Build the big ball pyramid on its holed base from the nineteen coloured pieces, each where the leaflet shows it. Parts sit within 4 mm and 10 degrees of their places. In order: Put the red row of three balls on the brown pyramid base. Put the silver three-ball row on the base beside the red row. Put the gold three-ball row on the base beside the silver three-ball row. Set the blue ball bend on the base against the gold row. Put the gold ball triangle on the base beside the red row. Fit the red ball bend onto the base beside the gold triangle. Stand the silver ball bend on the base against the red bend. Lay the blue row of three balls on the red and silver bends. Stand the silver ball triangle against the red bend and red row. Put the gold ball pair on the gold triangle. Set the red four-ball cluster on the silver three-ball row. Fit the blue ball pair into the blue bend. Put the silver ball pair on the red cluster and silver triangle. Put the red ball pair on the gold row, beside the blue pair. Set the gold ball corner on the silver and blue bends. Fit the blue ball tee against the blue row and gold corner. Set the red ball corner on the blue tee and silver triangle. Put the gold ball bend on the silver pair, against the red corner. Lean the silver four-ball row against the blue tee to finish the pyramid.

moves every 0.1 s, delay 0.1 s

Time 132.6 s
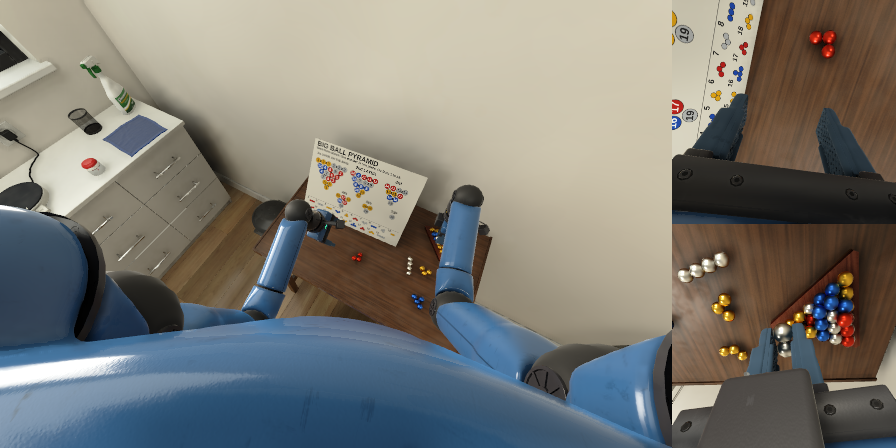C562 R600701341504600492538506592018e571643273 L501700343545588514464533413068e452652258 E509562

R532513520500496500500
R522517513500497500500
R511515507
R504510503501499499500
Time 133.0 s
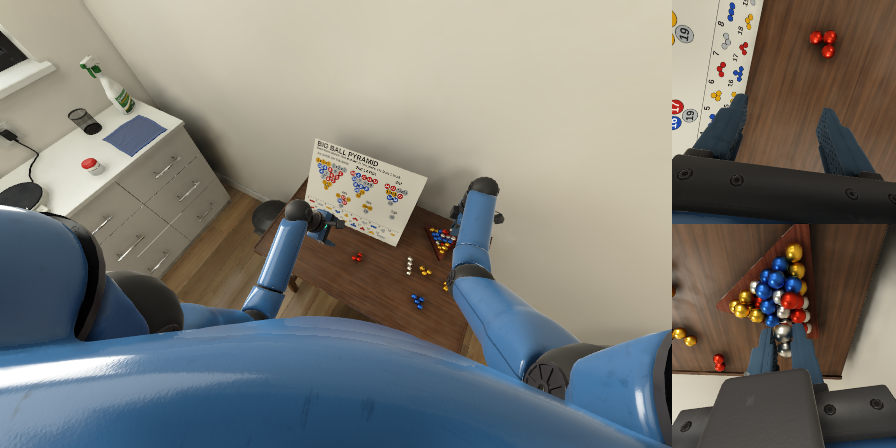C562 R612706348504600491532507594018e577637281 L501700343545588514464533413068e451652258 E509562

R501505501
R500501500
hold
hold
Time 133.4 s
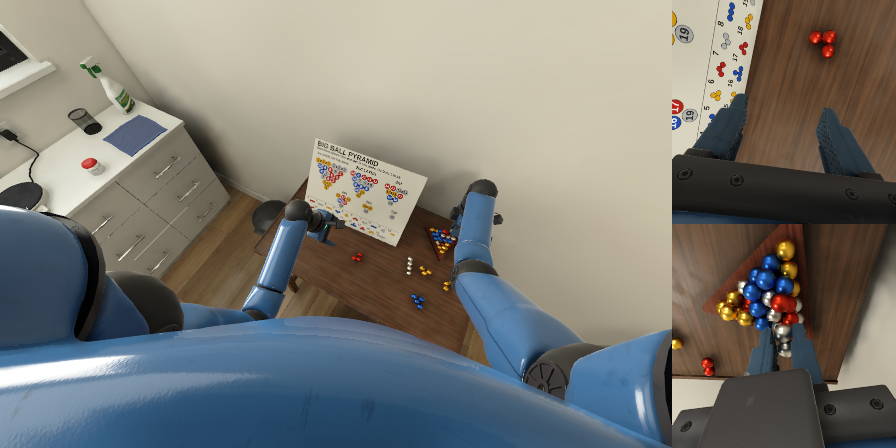C562 R613709349505600492531506595018e578636282 L501700343545588514464533413068e452652258 E509562

R500505500
R500510500
R499508501
R499505501
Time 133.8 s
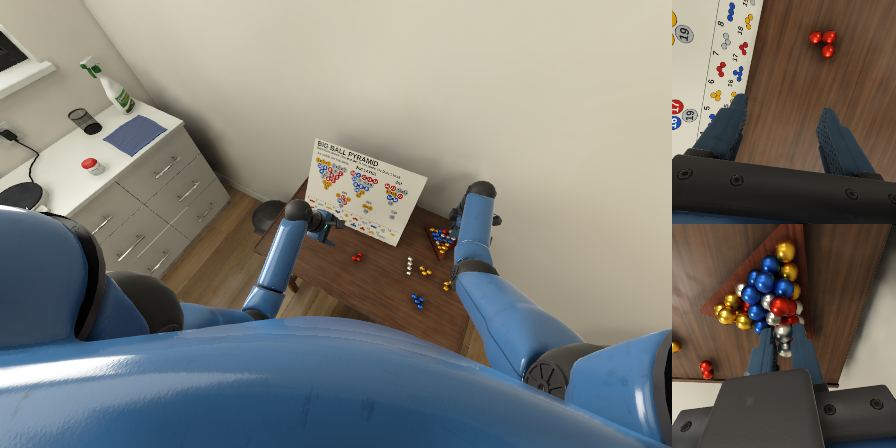C562 R613712349505600492531506595018e578635283 L501700343545588514464533413068e452652258 E509562

R499504500
R499502500500500500514
R499501500500500500506
R500500500
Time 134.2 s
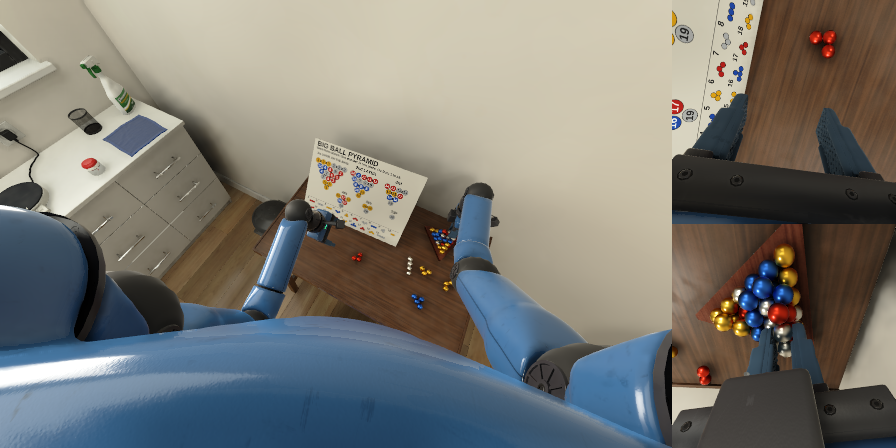C562 R613714350505600492531506595018e578635284 L501700343545588514464533413068e452652258 E509562

hold
hold
hold
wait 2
R500492500
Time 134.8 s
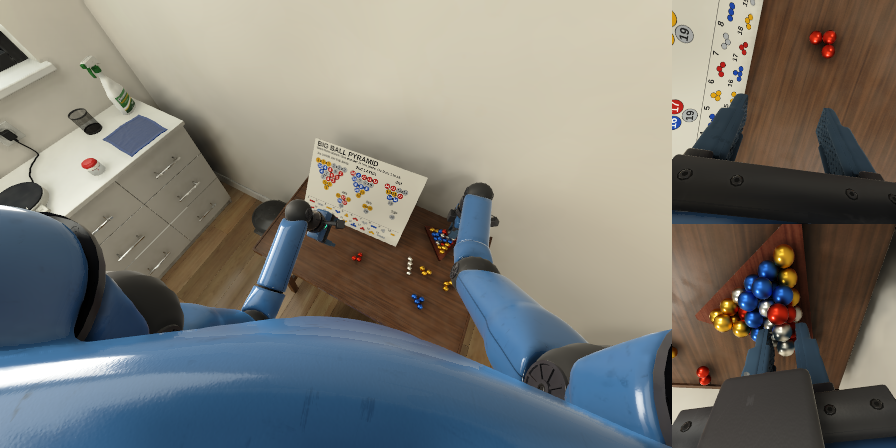C562 R613714350505600492531506595024e578635284 L501700343545588514464533413068e452652258 E509562

R500483499500501500506
R503477492503502504500
R507474483506503508500
R511482472508504512500
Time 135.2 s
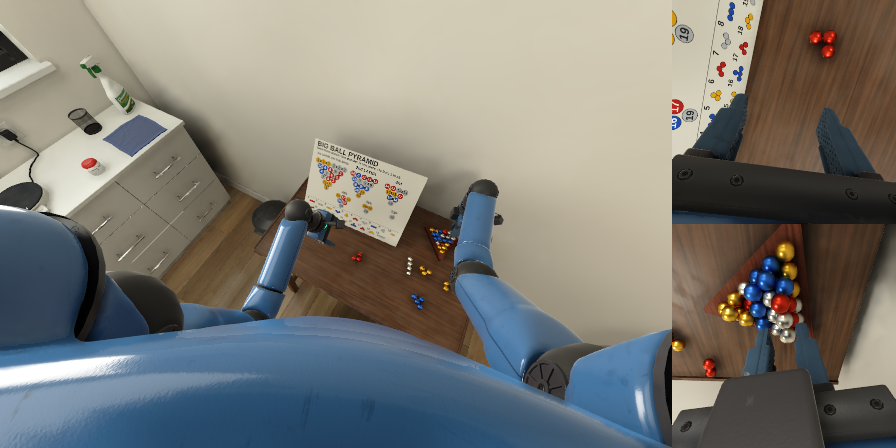C563 R614707348503600494533505594024e578637280 L501700343545588514464532413068e452652258 E509562

R515493464510506515500
R517500461511506516500
R517503460511506517500
R516506460510506517500
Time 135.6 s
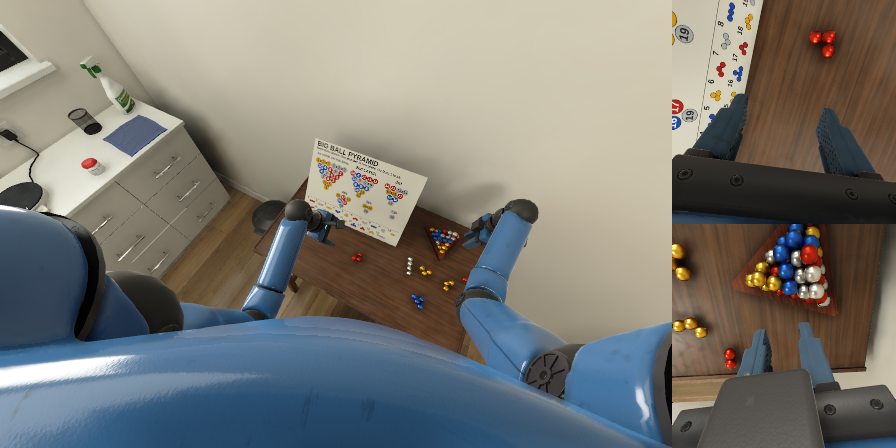C562 R620703334482598509540499592030e581644266 L501700343545588514464533413068e452652258 E509562

R515509461510506517500
R514510461509506517500
R514511461509505518500
R513513465509505517500
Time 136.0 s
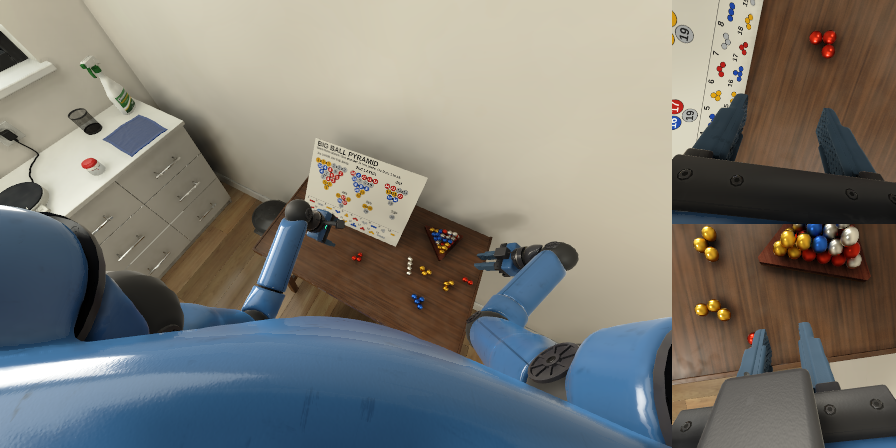C562 R626706316459587527549496587030e585645255 L501700343545588514464533413068e452652258 E509562

R509515470507505516500
R500518480505503513500
R493520490504502509500
R491516498502501504500
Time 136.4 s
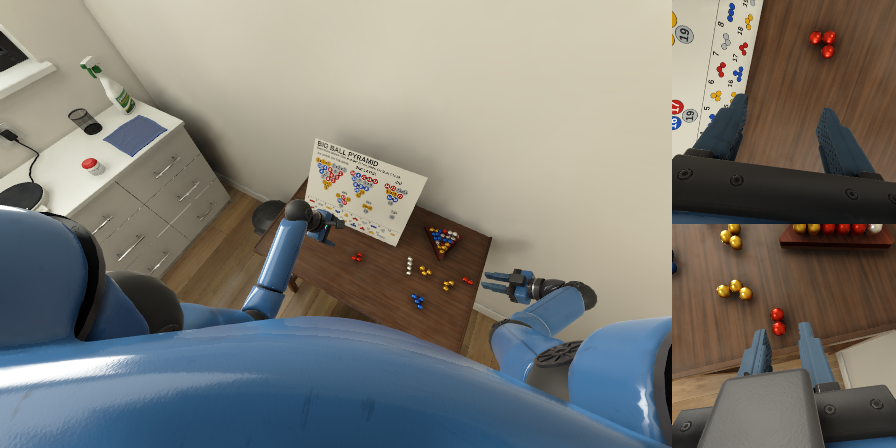C562 R629714303440569540556499583030e596641251 L501700343545588514464533413068e451652258 E509562

R493509503
R496504502500500500500
hold
hold
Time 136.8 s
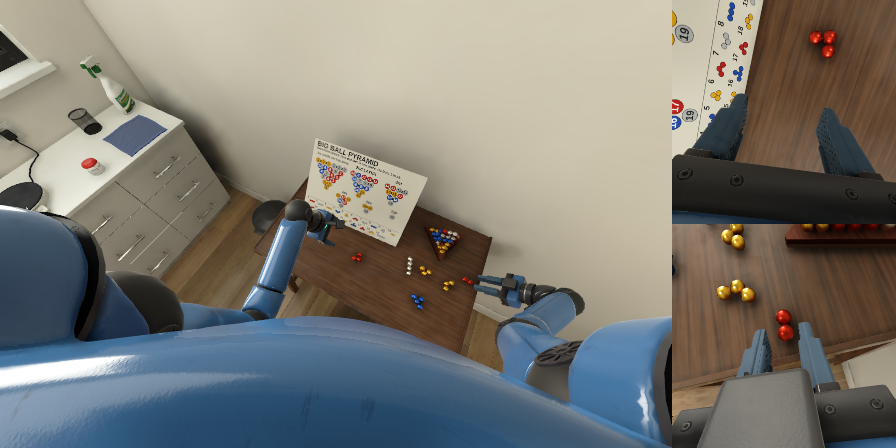C562 R627718303439567542556499583030e597641251 L501700343545588514464533413068e452652258 E509562

R500500500
hold
hold
hold
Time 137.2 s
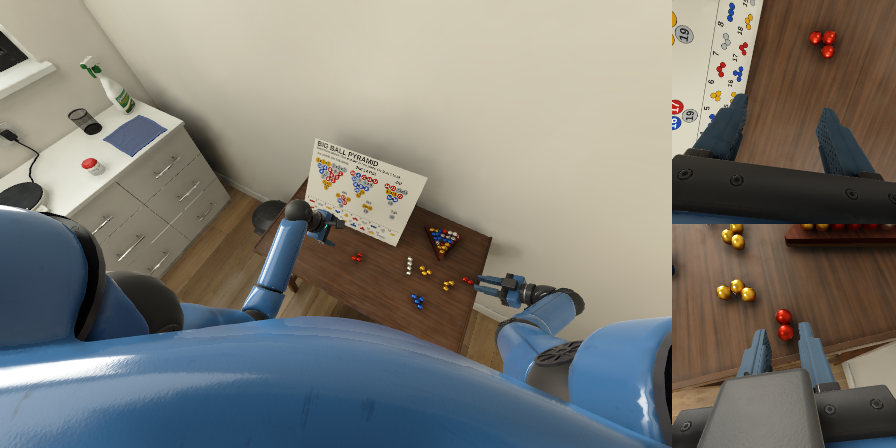C562 R627718303439567542556499583030e597641252 L501700343545588514464533413068e451652258 E509562

R500500501
hold
hold
hold
R495503502499501500500
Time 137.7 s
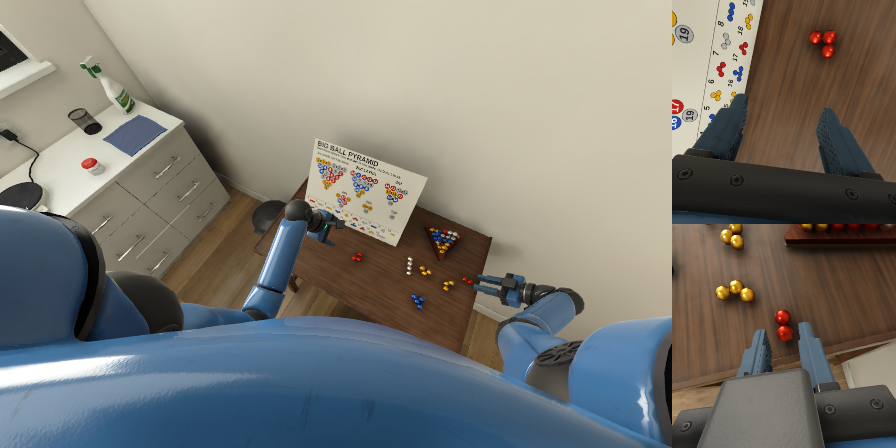C562 R627718304439567542556499583030e597641252 L501700343545588514464533413068e452652258 E509562

R491507504499502500500
R490509506
R492509507
R494507505
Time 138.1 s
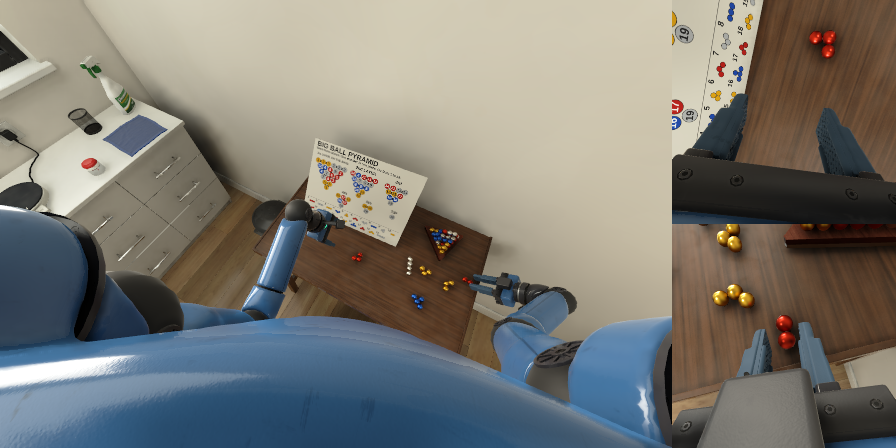C562 R624721305440568542558500582030e595642252 L501700343545588514464533413068e452652258 E509562

R496504503
hold
hold
R500500500500501500470
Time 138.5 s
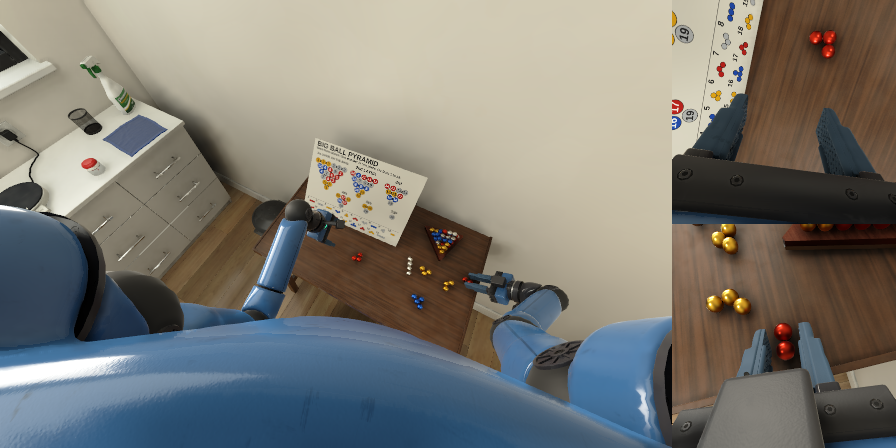C562 R622723307440568542558500582030e595642253 L501700343545588514464533413068e451652258 E509562

hold
hold
hold
hold
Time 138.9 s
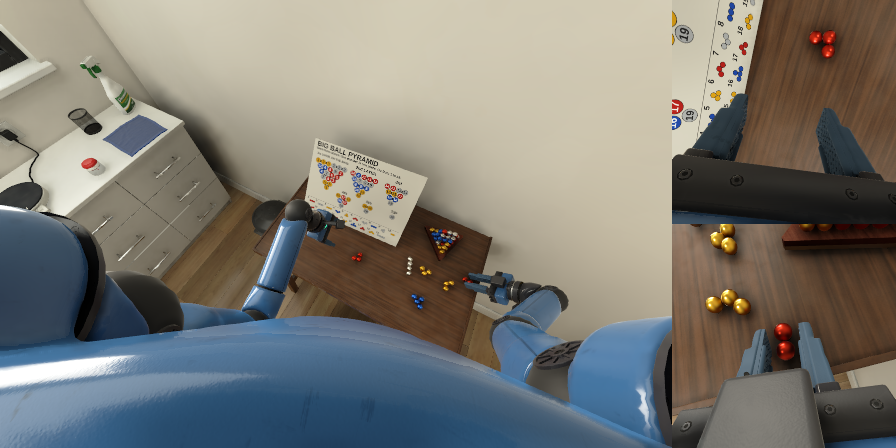C562 R622723307440568543558500581030e595642253 L501700343545588514464533413068e452652258 E509562

hold
hold
hold
R501493499
R502485498
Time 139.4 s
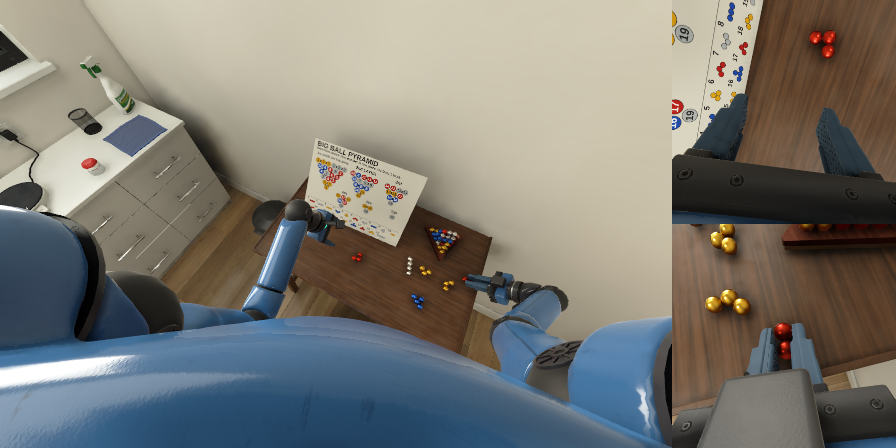C562 R622723307440568543558500581017e595642253 L501700343545588514464533413068e452652258 E509562

R501475503498500497500
R499469510495501495500
R493472520491502492500
R488479529488502489500
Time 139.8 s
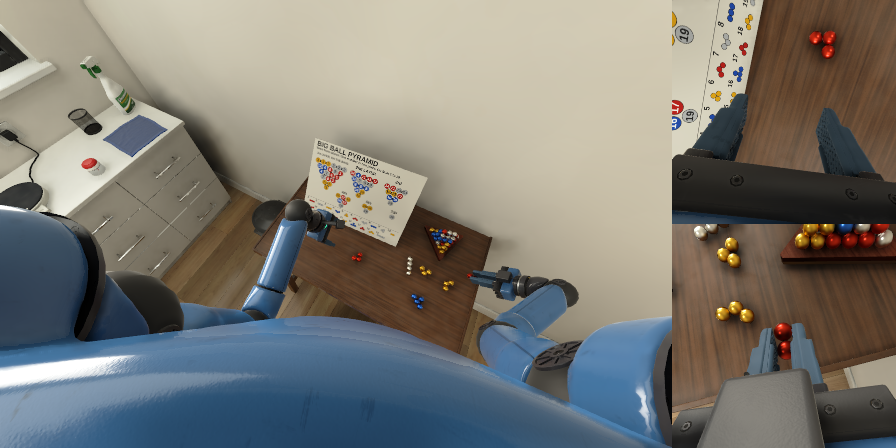C562 R622712310445574539559501580017e585646251 L501700343545588514464533413068e451652258 E509562

R484485534487503487500
R484488535488504487500
R483490534488504487500
R483491535488504486500
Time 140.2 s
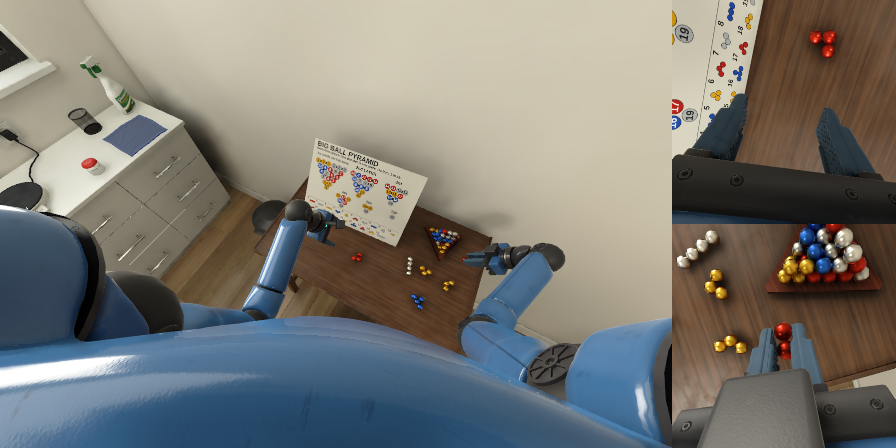C562 R616706323461588527563504577017e579647254 L501700343545588514464533413068e452652258 E509562

R483492535488504486500
R482494534489503486500
R482496534489504486500
R482497534489504486500
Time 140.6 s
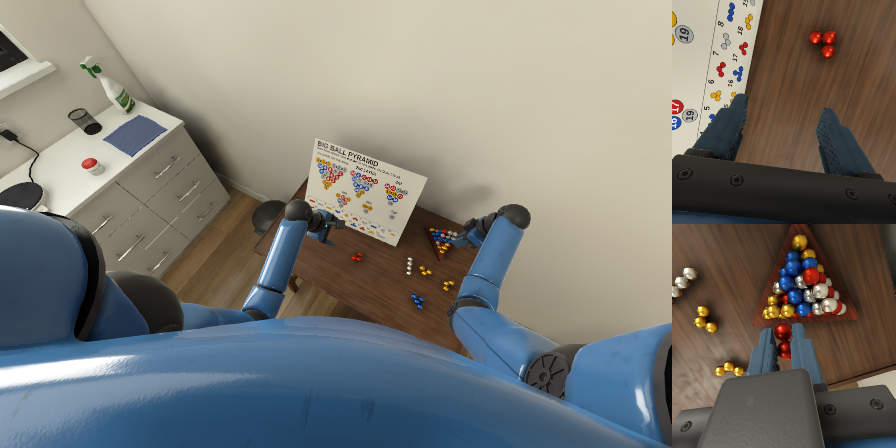C562 R608702340485598509569504572017e575644268 L501700343545588514464533413068e452652258 E509562

R483500532489504486500
R486506528491503488500
R490512520494502491500
R494517512496502494500
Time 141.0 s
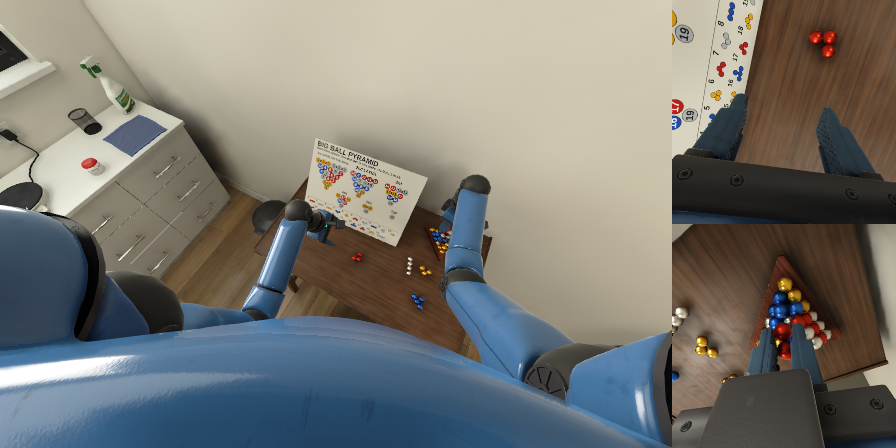C562 R601703352503600495573501568017e573639280 L501700343545588514464533413068e452652258 E509562

R497515505498501497500
R499510500
R500505499
hold
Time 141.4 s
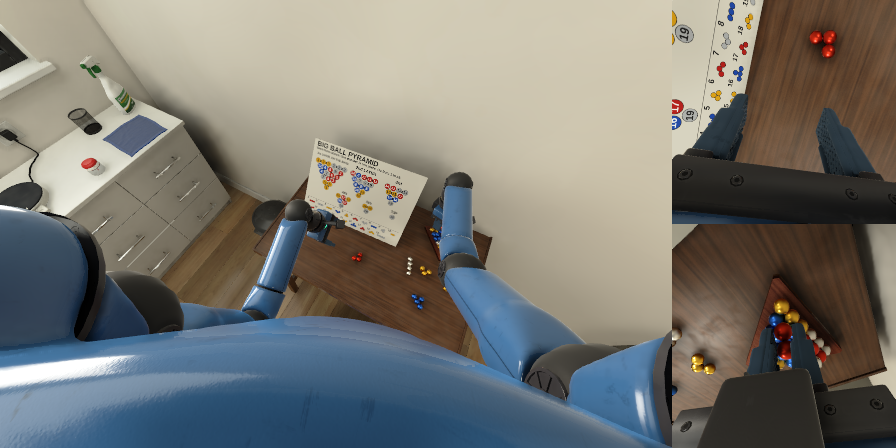C562 R600710355509599491574500567017e572635286 L501700343545588514464533413068e452652258 E509562

hold
hold
R500505500501501500500
R501509501502501499500
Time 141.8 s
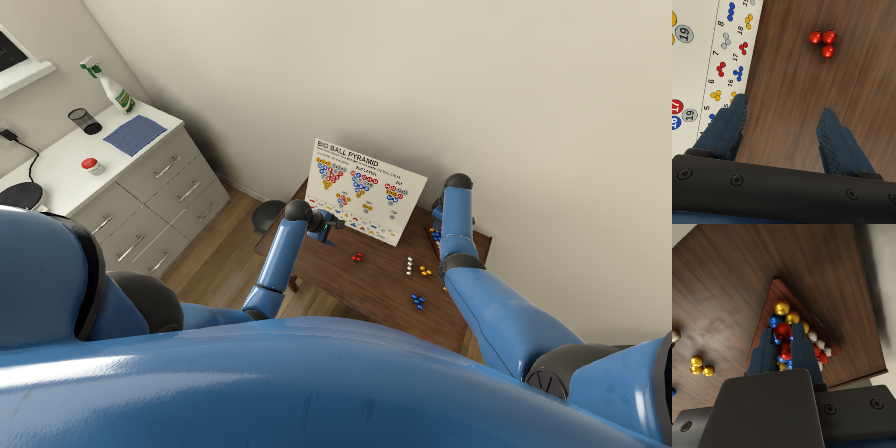C562 R600711356509599492575499567017e572635286 L501700343545588514464533413068e452652258 E509562

R501508500
R500505499
R501504499
R501503499500500500514
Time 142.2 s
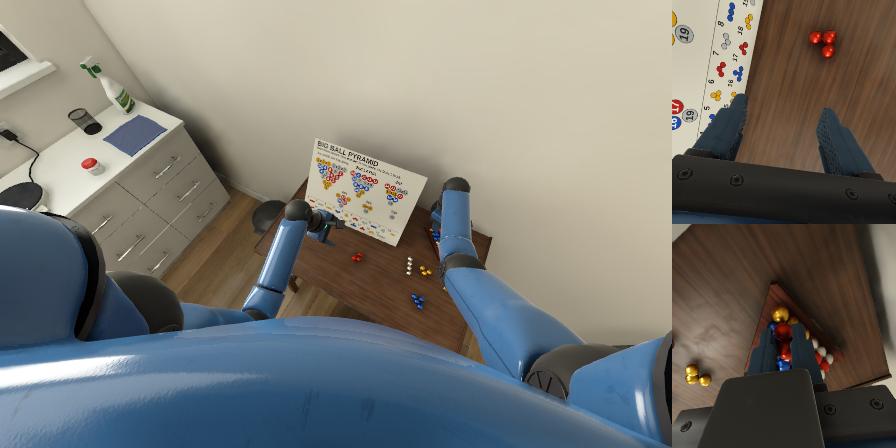C562 R600714356509599493575498566017e572635286 L501700343545588514464533413068e452652258 E509562

R501500499500500500507
hold
hold
R499500500
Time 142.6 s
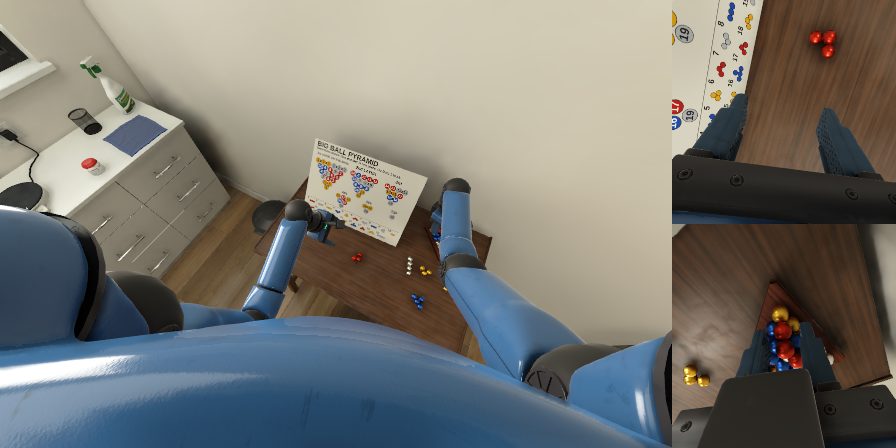C562 R600714355509599493575498566031e572635286 L501700343545588514464533413068e452652258 E509562

hold
R500500500
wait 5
R500499499
hold
